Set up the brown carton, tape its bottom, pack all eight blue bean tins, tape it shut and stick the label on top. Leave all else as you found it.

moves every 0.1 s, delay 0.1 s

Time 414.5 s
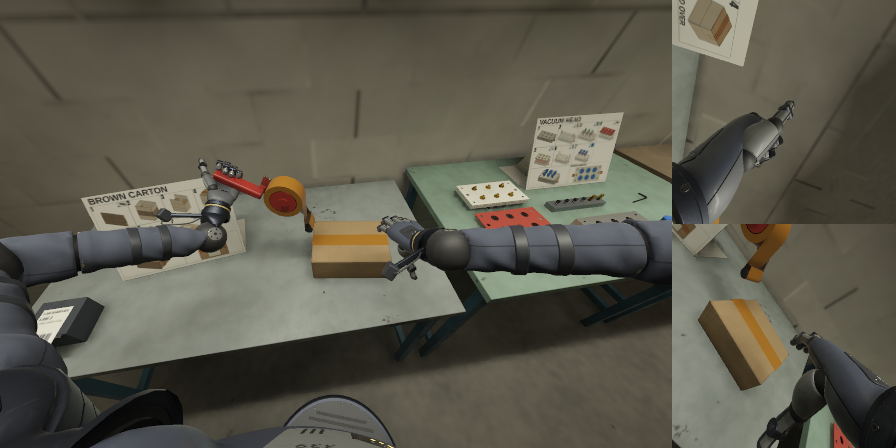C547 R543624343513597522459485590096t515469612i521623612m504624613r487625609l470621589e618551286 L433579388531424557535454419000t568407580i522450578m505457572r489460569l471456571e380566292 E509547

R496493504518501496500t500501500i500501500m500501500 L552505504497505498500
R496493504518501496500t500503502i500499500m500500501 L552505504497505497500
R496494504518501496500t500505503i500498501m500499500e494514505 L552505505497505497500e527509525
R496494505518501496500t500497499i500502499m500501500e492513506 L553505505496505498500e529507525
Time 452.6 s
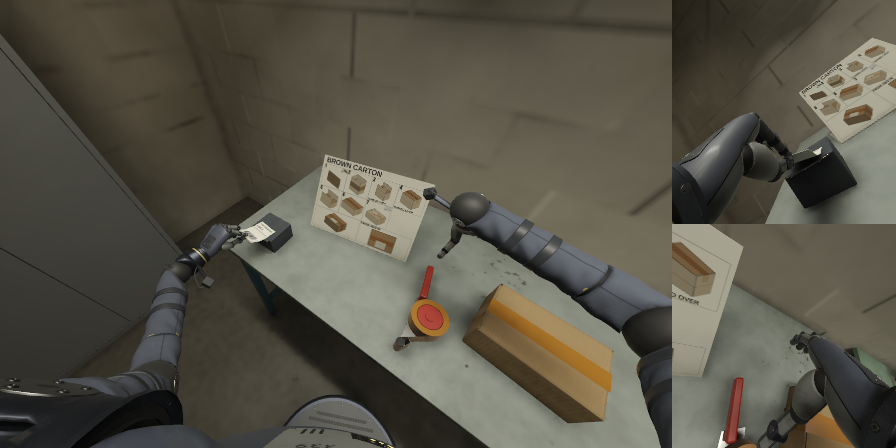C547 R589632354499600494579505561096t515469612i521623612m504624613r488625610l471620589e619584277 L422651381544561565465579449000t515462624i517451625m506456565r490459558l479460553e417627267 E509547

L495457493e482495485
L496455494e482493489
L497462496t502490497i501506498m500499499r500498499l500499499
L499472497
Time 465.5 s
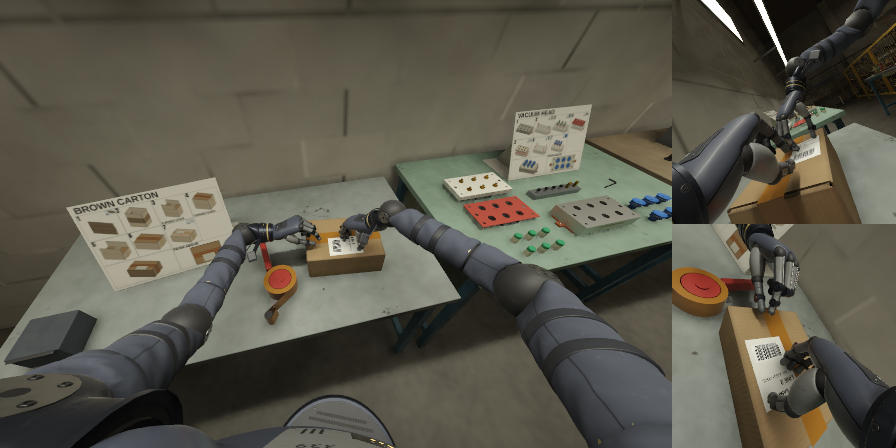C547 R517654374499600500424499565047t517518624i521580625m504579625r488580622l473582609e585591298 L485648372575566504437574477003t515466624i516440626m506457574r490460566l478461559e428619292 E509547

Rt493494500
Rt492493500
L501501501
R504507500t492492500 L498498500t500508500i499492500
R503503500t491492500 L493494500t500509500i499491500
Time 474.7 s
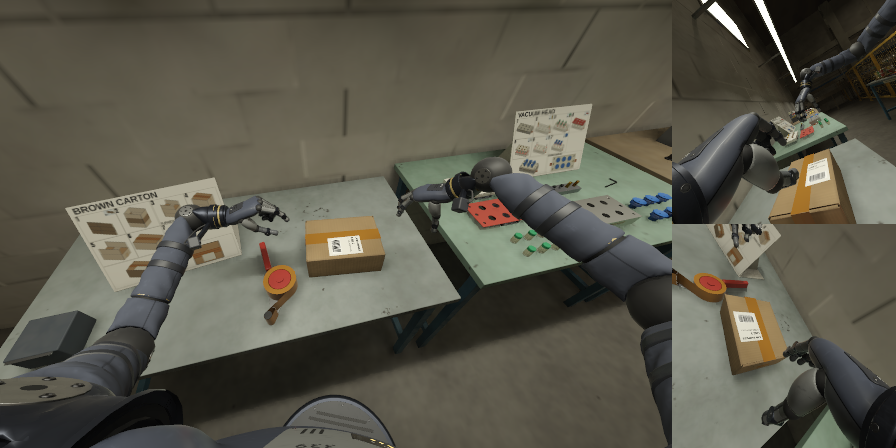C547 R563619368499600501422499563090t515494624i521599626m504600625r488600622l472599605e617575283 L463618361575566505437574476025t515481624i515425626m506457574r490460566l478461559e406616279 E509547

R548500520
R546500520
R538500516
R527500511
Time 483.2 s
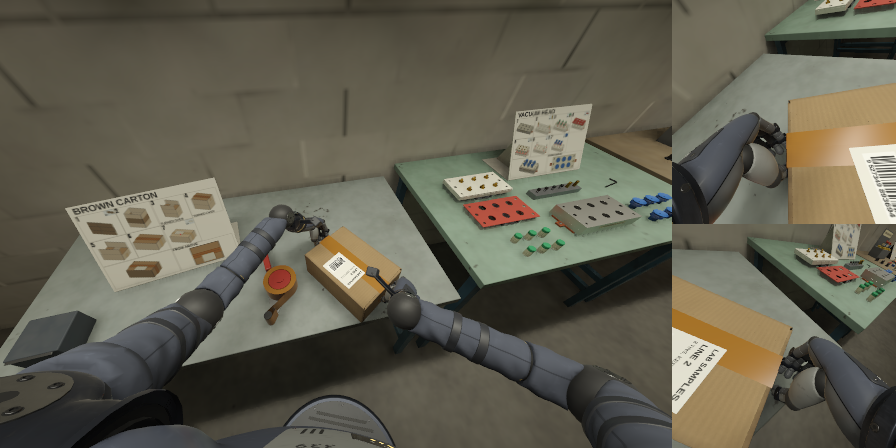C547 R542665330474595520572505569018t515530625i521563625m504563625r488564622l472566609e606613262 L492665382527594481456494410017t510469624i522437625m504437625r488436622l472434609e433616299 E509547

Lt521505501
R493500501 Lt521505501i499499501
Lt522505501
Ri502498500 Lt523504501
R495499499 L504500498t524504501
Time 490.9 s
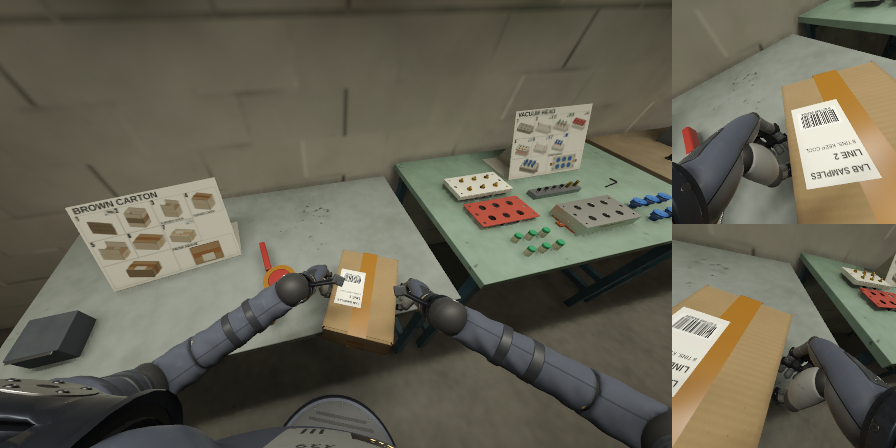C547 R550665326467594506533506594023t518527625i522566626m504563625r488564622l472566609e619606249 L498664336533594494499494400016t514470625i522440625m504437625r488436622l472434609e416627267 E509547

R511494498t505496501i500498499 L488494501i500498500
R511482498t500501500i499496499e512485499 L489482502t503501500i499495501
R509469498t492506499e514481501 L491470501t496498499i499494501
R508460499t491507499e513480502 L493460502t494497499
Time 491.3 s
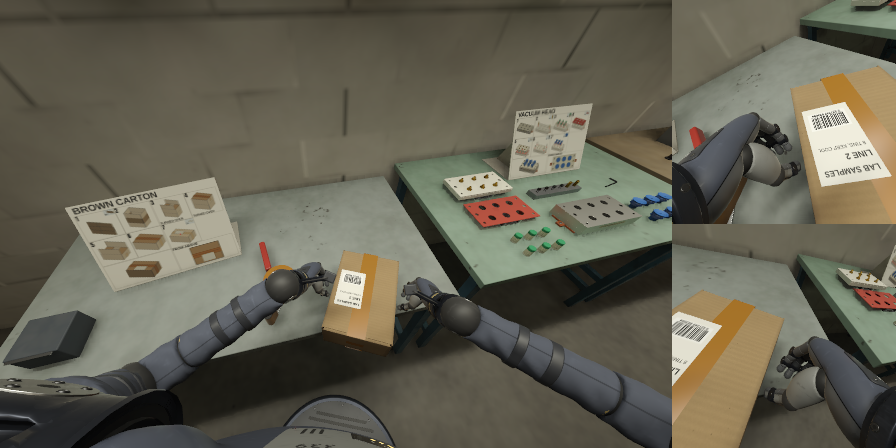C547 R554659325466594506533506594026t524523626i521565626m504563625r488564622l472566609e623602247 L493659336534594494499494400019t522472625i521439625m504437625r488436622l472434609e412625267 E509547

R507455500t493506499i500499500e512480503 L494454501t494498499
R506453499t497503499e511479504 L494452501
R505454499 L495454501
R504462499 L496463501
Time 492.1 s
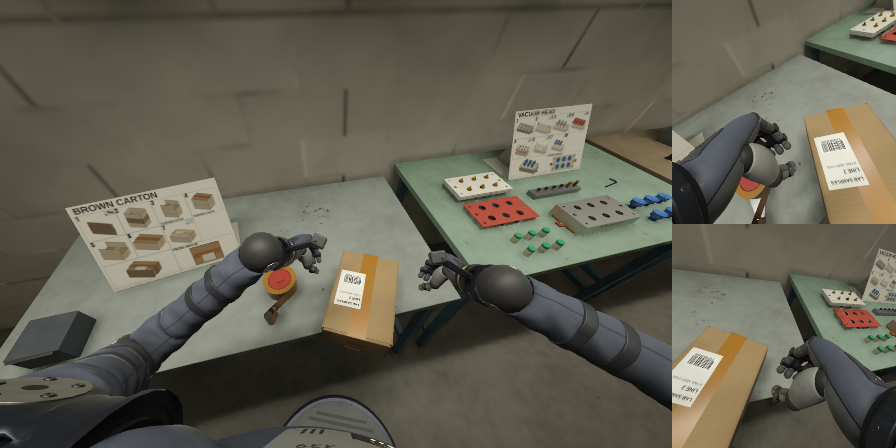C547 R558630325466594506534506594019t515530625i521563626m504563625r488564622l472566609e631589249 L489630337534594494499494400018t515470624i521437625m504437625r488436622l472434609e409619278 E509547

R500500500
Li500499501
Lt515495500i501488502m500495502r499499500
Lt538478492i503462498m500472505r498485503l499496500
Lt548460477i504439486m500442499r497465502l495484500
Lt535446462i505436472m500430484r496439489l490460490
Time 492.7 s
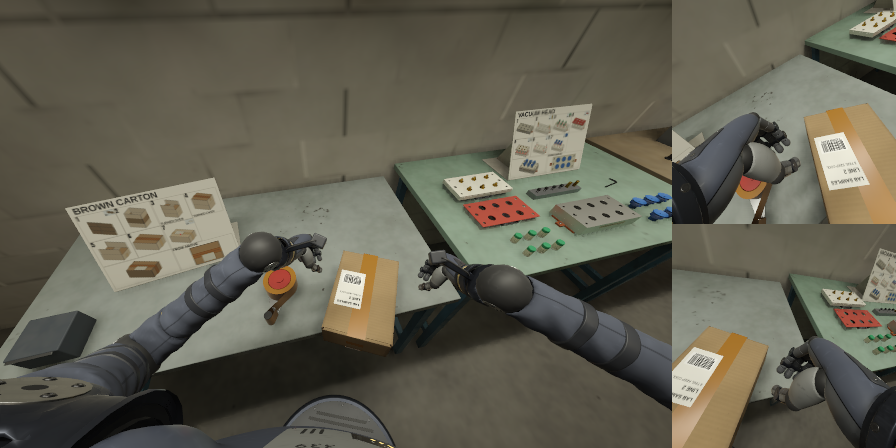C547 R558630325466594506533506594019t515530625i521563626m504563625r488564622l472566609e631589249 L489630337534594494499494400024t532464624i522422627m504428628r487432623l472433609e409619278 E509547

Lt504445456i503463479m501442474r496436473l489456482
Lt489463470i501484487l492466481
Lt492485487i500495494m500490492r500485488l498486489
Lt498497497i500504503m500502503l500493494
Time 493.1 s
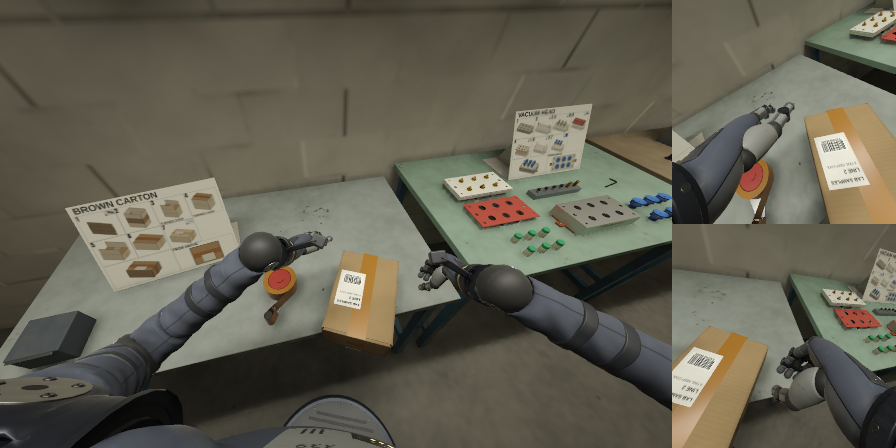C547 R558630325466594506533506594019t515530625i521563626m504563625r488564622l472566609e631589249 L489630337534594494499494400029t562402578i526362603m504353608r482361603l460387594e409619278 E509547

Lt503502500i498527512m500521513r501512509l501501500
Lt504504503i497547509m500545513r502533514l503516508
Lt504505504i498546500m500555502r503550507l506536509
Lt504504504i499531492m500541492r503547496l507543500
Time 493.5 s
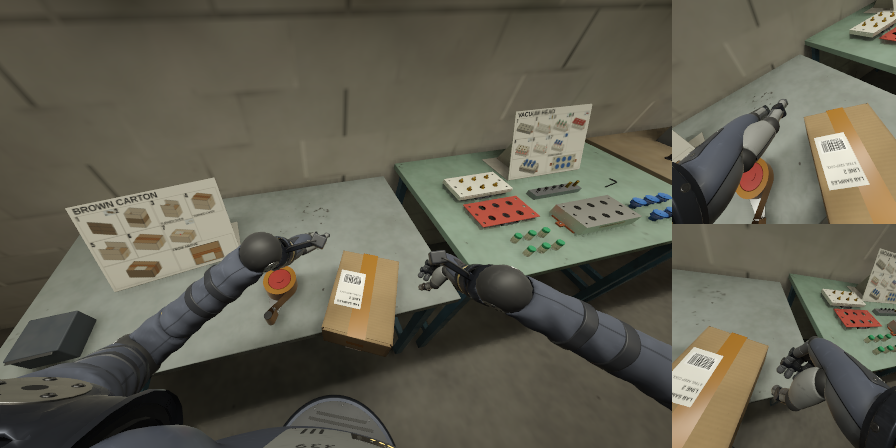C547 R558631325466594506533506594019t515530625i521563626m504563625r488564622l472566609e631589249 L489630337534594494499494400004t561400576i524388613m504374620r484373610l461386593e409619278 E509547

Lt502502501r502527493l504529495
Lt501501501l502513495
Lm500502499r500504498l500504497
Ll500503497 B500500501
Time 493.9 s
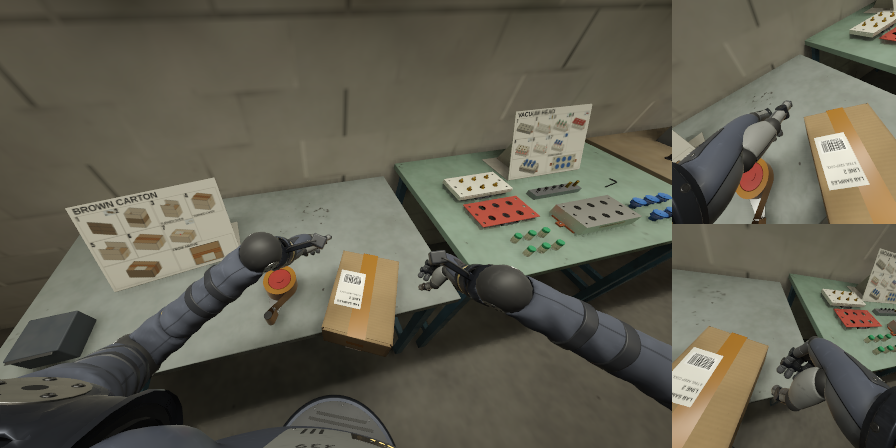C547 R558631325466594506533506594019t515530625i521563626m504563625r488564622l472566609e631589249 L489630337534594494499494400000t564404579i523419605m504415612r487419608l468428594e409619278 E509547

Ll500502498 B499500507
B497500518
B494500531
R498499500 B492500542
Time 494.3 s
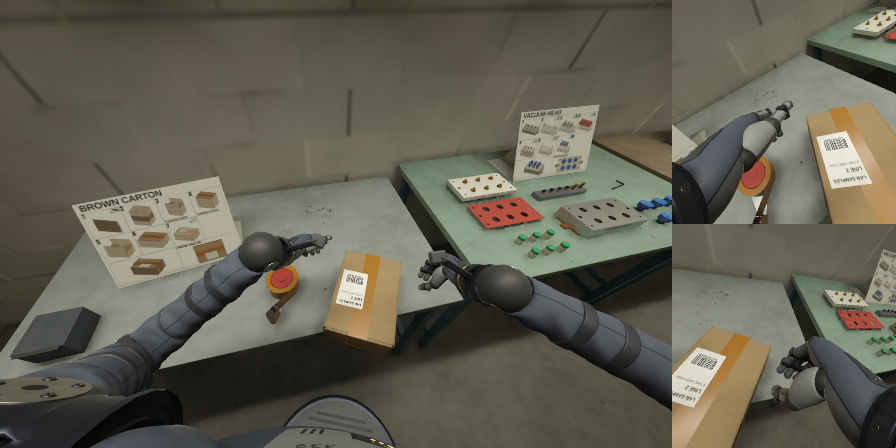C547 R558631325466594506533506594019t515530625i521563626m504563625r488564622l472566609e630589249 L489630337534594494499494400000t565404580i523419605m504416612r487421606l468431591e409619278 E509547

L498499499 B490500552
B488499560
R499500500 B487499567
L499500499 B487499571
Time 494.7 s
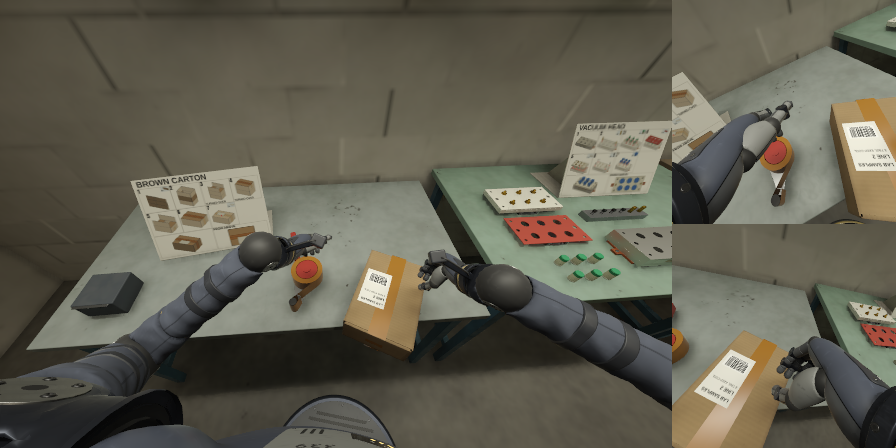C547 R558630325466594506533506594019t515530625i521563626m504563625r488564622l472566609e631589249 L489630337534594494499494400000t565404580i523419605m504416612r487421606l468431591e409619278 E509547

B487499573
B487499574
B487499572
B488499567
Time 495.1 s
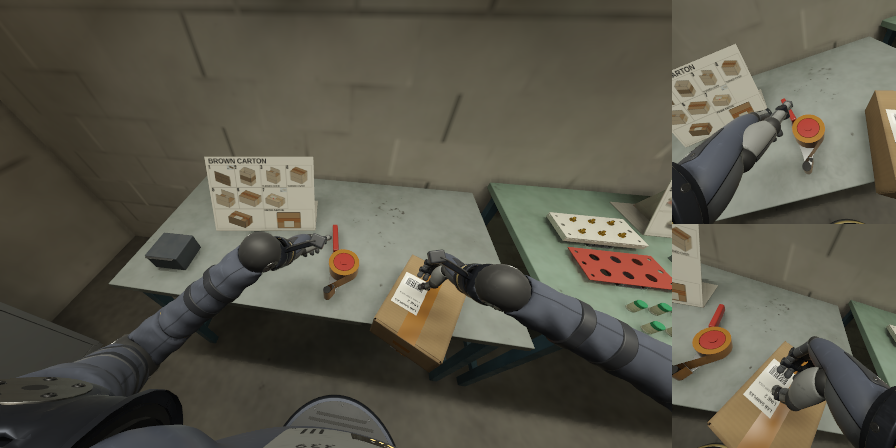C547 R558630325466594506533506594019t515530625i521563626m504563625r488564622l472566609e631589249 L489630337534594494499494400000t565404580i523419605m504416612r487421606l468431591e409619278 E509547

B490499560
B491499551
B493499542
R501500500 L501500500 B496499529
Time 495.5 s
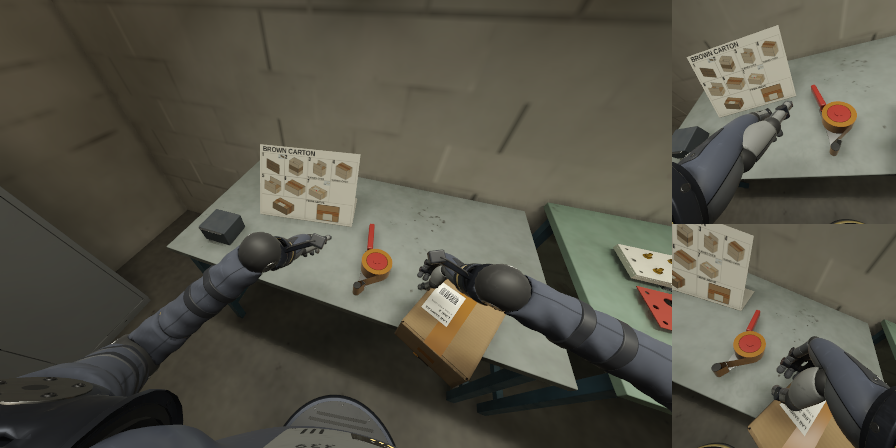C547 R558630325466594506533506594019t515530625i521563626m504563625r488564622l472566609e631589249 L489630337534594494499494400000t565404580i523419605m504416612r487421606l468431591e409619278 E509547

L502500500 B498499517
R502501500 L503500501
hold
hold
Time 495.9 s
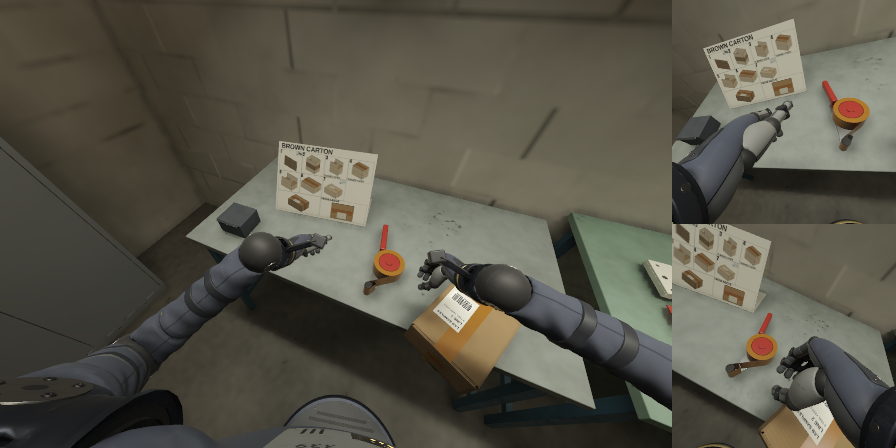C547 R558631325466594506534506594019t515530625i521563626m504563625r488564622l472566609e631589249 L489630337534594494499494400000t565404580i523419605m504416612r487421606l468431591e410619278 E509547

hold
hold
R497504510499503498500t500492500i500508500m500508500r500508500l500508500 B500500500
R495510522498506495500t500484500i500516500m500515500r500511500l500513500
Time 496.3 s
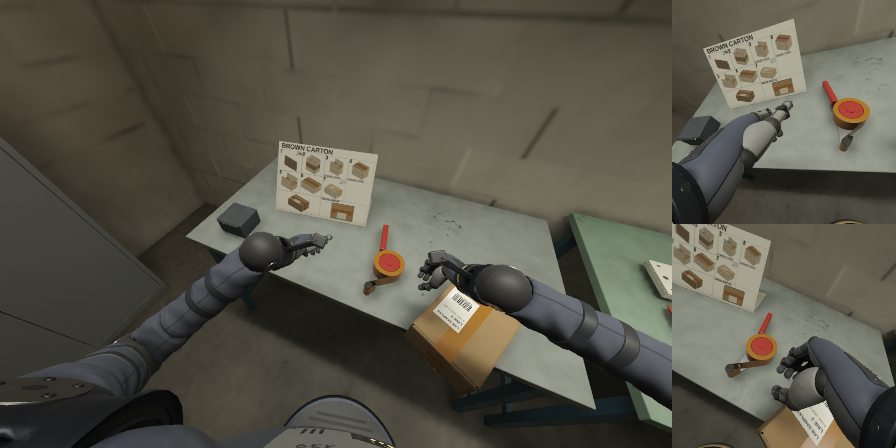C547 R558631325466594506533506594019t515530625i521563626m504563625r488564622l472566609e631589249 L489630337534594494499494400000t565404580i523419605m504416612r487421606l468431591e410619278 E509547

R491516535497509492500t500477500i500523500m500518500r500518501l500523500
R488520544496512490500t500474500i500526500m500521501r500522501l499523497
R486522548496514489500t500474499i500526499m500528500r500525501l500521494
R486522547496514488500t500473494i500526494m500529496r500527495l500520489e452512549
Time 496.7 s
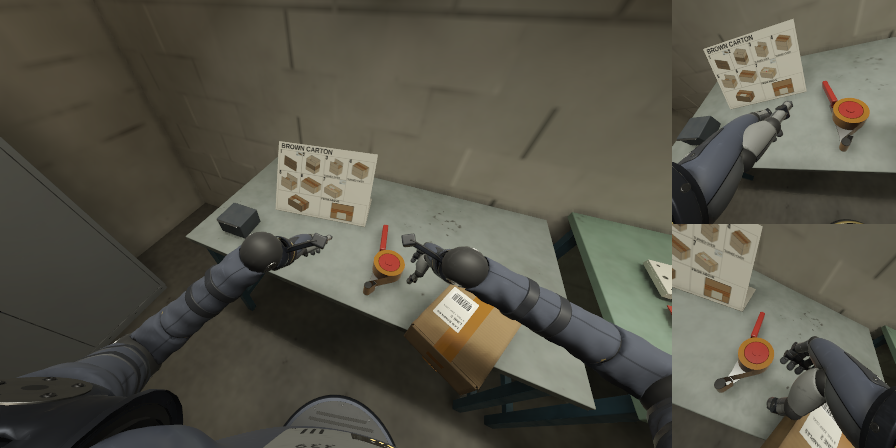C547 R555637338477597505546506589063t515507625i521587626m504583626r488583623l471590609e619598264 L489630337534594494499494400000t565404580i523419605m504416612r487421606l468431591e409619278 E509547

R487522547496514488500t500478492i500523489m500529489r500526491l500522486e451505546
R488521547496513489500t501479488i500518488r500523488l499520485
R490517539497511491500t499486492i500507494m500513492r500514492
R493512527498508493500i500507495m500507496r500508495l499506494
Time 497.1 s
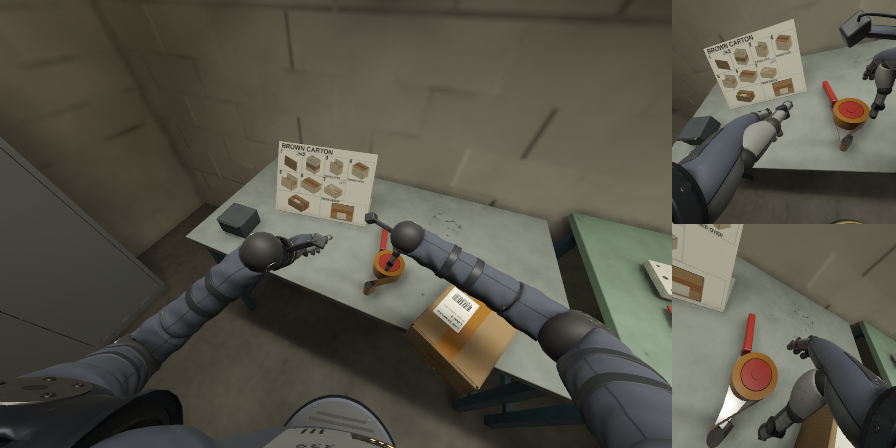C547 R550647359494600501563503577096t516477618i521617617m504618618r488617615l472614595e597601284 L489630337534594494499494400000t565404580i523419605m504416612r487421606l468431591e409619278 E509547

R497507514t499498498
hold
Ri500501499
hold
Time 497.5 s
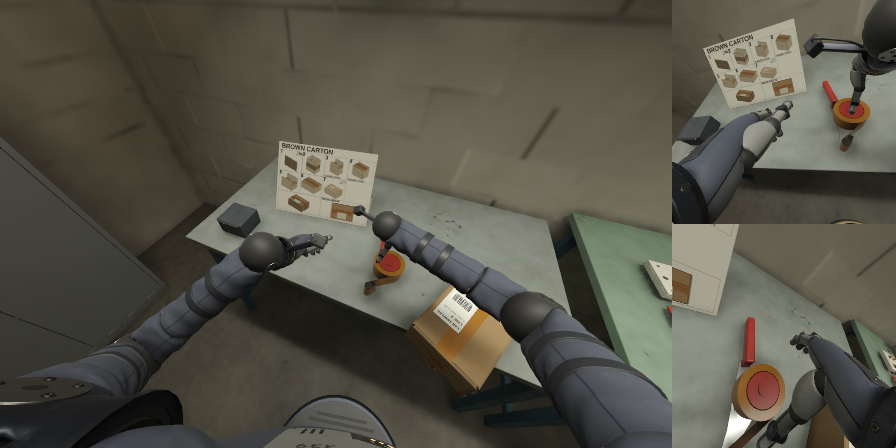C547 R549650366500600499569500573096t515469612i521624613m504624614r487624610l471618591e588601289 L490630337534594494499494400000t565404580i523419605m504416612r487421606l468431591e410619278 E509547

R500502500
R498509500
R497518499
R497527498500501500500
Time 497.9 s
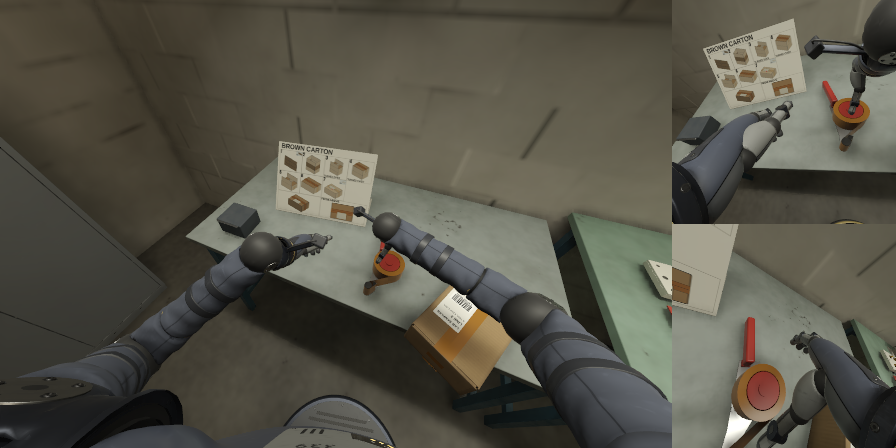C547 R549652366500600500569500573096t515469612i521624612m504625614r487624610l471618591e588602289 L490630337534594494499494400000t565404580i523419605m504416612r487421606l468431591e410619278 E509547

R498532498
R499531499e493508497
R500527500e494505498
R500524500
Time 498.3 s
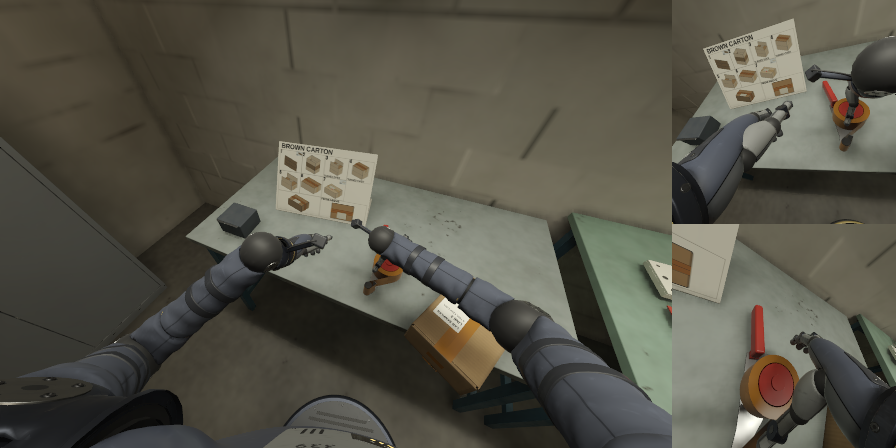C547 R548666366500600500569500572096t515469612i521624612m504625614r487624610l471618591e584606287 L489630337534594494499494400000t565404580i523419605m504416612r487421606l468431591e410619278 E509547

R500522499
R500514499
hold
hold
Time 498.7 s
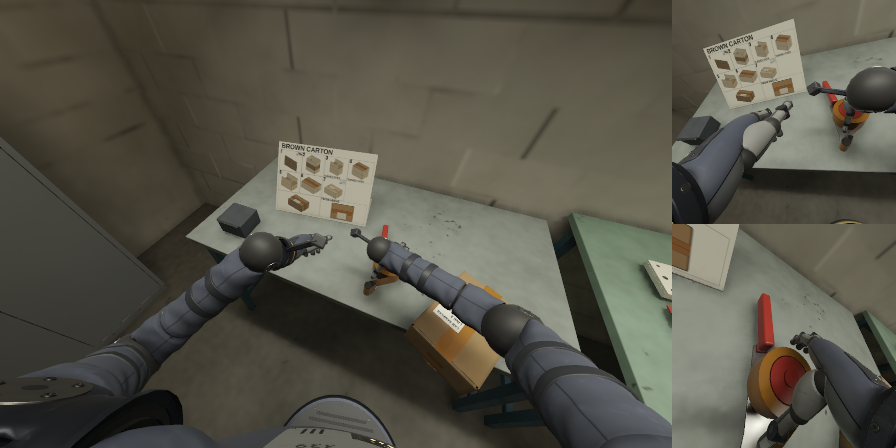C547 R548673365500600500569500572096t515469612i521624612m504625614r487624610l471618591e582608286 L489631337534594494499494400000t565404580i523419605m504416612r487421606l468431591e410619278 E509547

Rt500504503i500495504m500495504r500496503l501495504
Rt500510507i500487509m500487509r500488508l501488510
Rt500512507i500487509m500487509r500488508l500488509
Ri500486508m500487507r500488507l500489507
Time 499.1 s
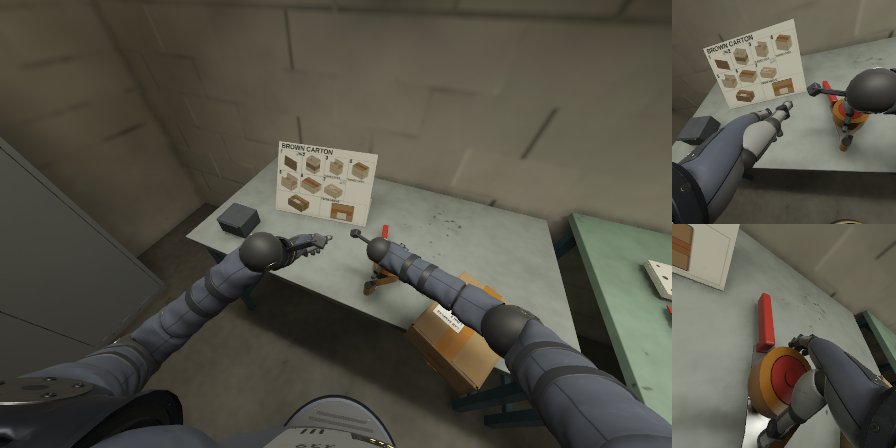C547 R548673365500600500569500572096t515477618i521614620m504614621r487615617l472607600e582608286 L489631337534594494499494400000t565404580i523419605m504416612r487421606l468431591e409619278 E509547

Ri500487506m500487504r500489505l500489506
Rt500503502i500499500m500487502r500489503l500494504
Rt500505503m500489501r500491501
Rt500498498i500500499m500498500r500492500l500499501
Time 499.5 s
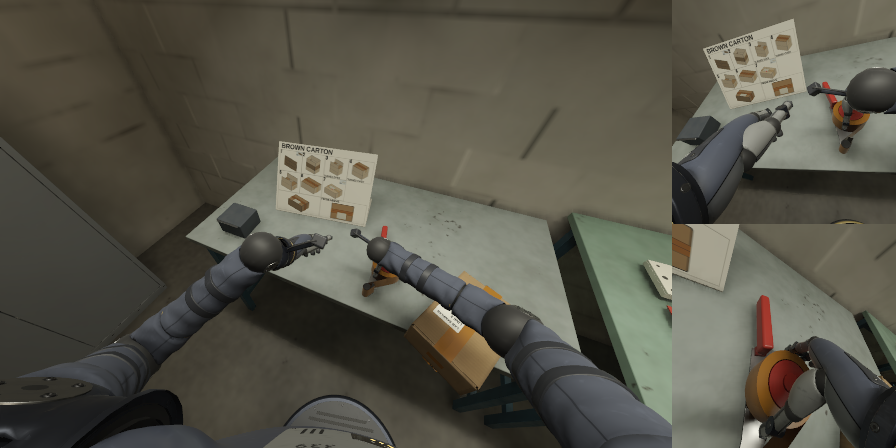C547 R548673365500600500569500572096t515481620i521608623m504602625r488603621l472598605e582608286 L489631337534594494499494400000t565404580i523419605m504416612r487421606l468431591e409619278 E509547

Rt501515503i499486504m500495500
Rt501533505i499478505m500490500r500495501
Rt502549508i499475505m500488501r500494501
Rt502543509i499479504m500489500r500495501
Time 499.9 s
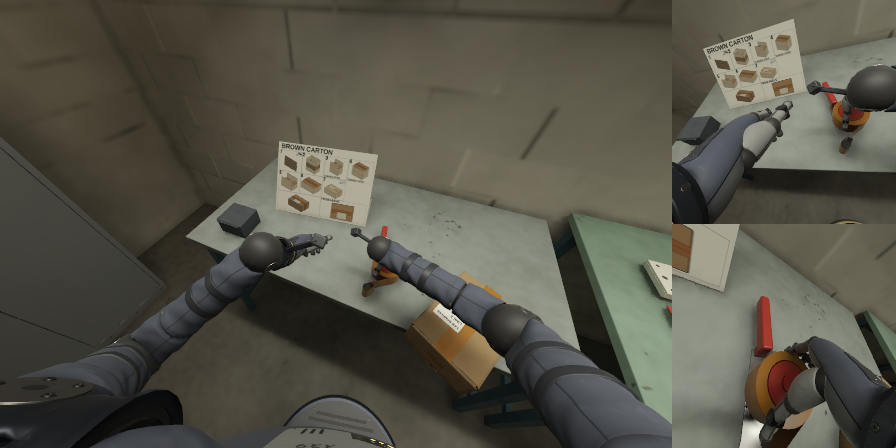C547 R548673366499600499569501572096t514478615i521605624m504601625r487599621l472597606e582608287 L489630337534594494499494400000t565404580i523419605m504416612r487421606l468431591e409619278 E509547

Rt501537508i499482504m500491500r500496501
Rt501536504i499482504m501490500r501495501
Rt499533503i499479504m501488500
R501501501t499533503i499476505m501486501
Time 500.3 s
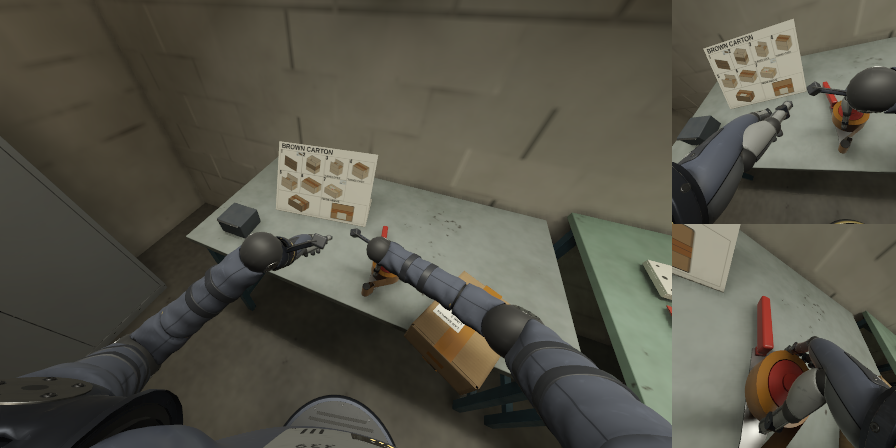C547 R548673366500600500569500572096t516486622i521606624m504602625r487599622l472597606e582608287 L490630337534594494499494400000t565404580i523419605m504416612r487421606l468431591e410619278 E509547

R501493501
R501483501t498535502i499474505
R500468501
R500457500t497537502m501484500
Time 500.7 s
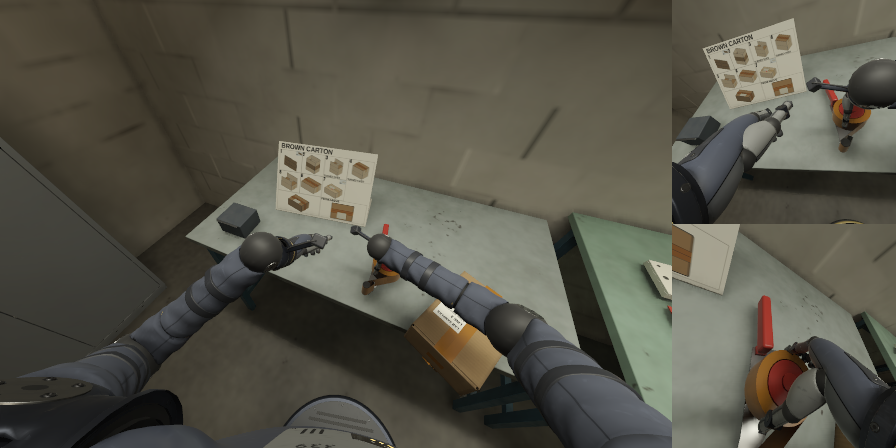C547 R548668365500600499569501572096t517485622i522607624m504602625r487600622l472597606e583607286 L489631337534594494499494400000t565404580i523419605m504416612r487421606l468431591e409619278 E509547

R500452500t496538502i498473505e512484508
R500451500e511483510
R500450501e509483510
R500450501e506483510
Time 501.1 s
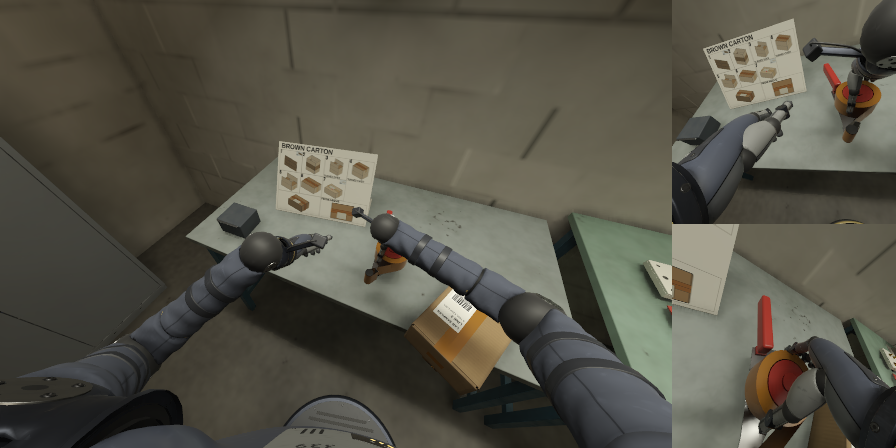C547 R548648365500600500569500572096t516485622i522607624m504602625r487600622l472597606e588601289 L489630337534594494499494400000t565404580i523419605m504416612r487421606l468431591e409619278 E509547

R500450500e505482510
R500451499e504482510
R500460499e502484509
R500471500t496539502i498472505m501483500
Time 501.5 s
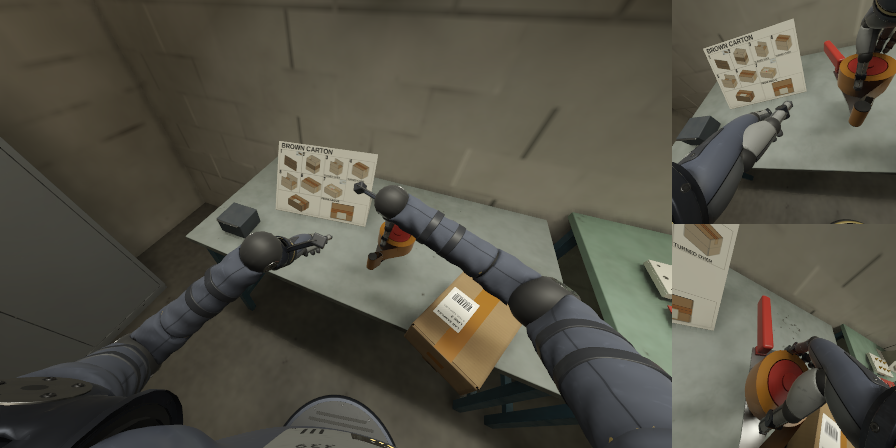C547 R548628365500600500569500572096t516485622i522607624m504602625r487600622l472597606e590594293 L489630337534594494499494400000t565404580i523419605m504416612r487421606l468431591e410619278 E509547

R500485500
R499494500
hold
Rt496538502r501492501
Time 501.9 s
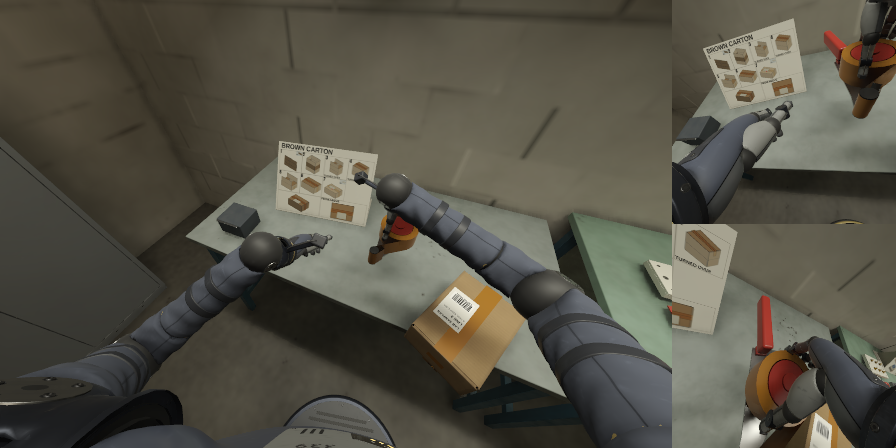C547 R547623365500600500569501572096t515485622i522607624m504602625r487600622l472597606e590591295 L489630337534594494499494400000t565404580i523419605m504416612r487421606l468431591e409619278 E509547

R501497499501499499500 L500500500501501501500
R502494499506497495500 L502500505504505505500
R504490499511495491500 L505500509507509509500
R504488499513493490500 L506501511509511511500
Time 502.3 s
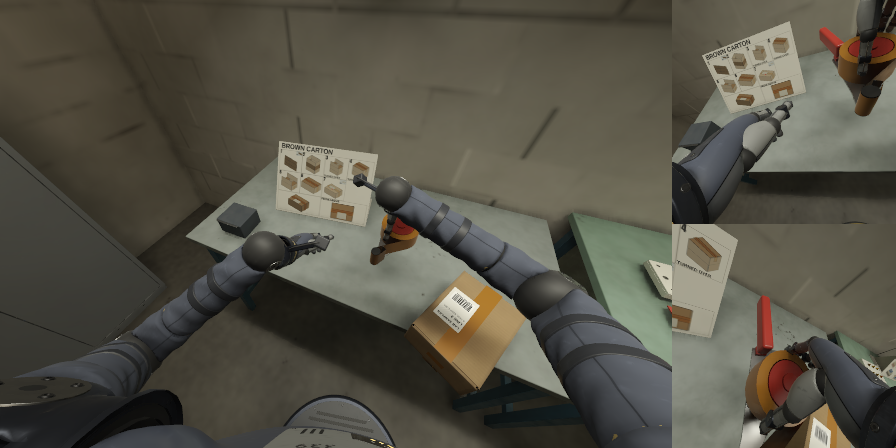C547 R548622365505600505567493574096t515485622i522606624m504602625r487600622l472597606e591591295 L490631338529596496494498400000t565404580i523419605m504416612r487421606l468431591e410619279 E509547

R505487499513493489500 L506501512510512511500
R504488498513493489500 L506501512509512512500
R504488498513493489500 L505501511509511512500
R504489498513493490500 L505500511509511512500
